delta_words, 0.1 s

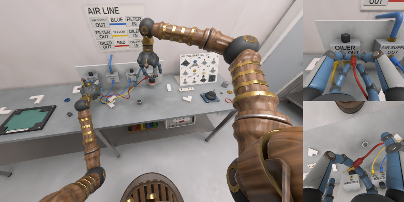R -19 398 595, 0 100 0, -66 0 75, 11, tips 0 -15 161, 116 0 177, 1 16 162, -115 0 177. L -470 520 685, -15 15 98, 68 -70 21, 32, tips 0 26 177, 26 0 176, 0 -25 176, -27 1 177. Base. Camera 666, 0 73 69, 100 0 0

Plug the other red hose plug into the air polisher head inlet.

R up 1 near 1 close 11t500515488i500500500m500476479r499500500 L right 1 up 6 near 4 tipaway 0 open 29t500511501i512500502m499481502r488499502 B500500500
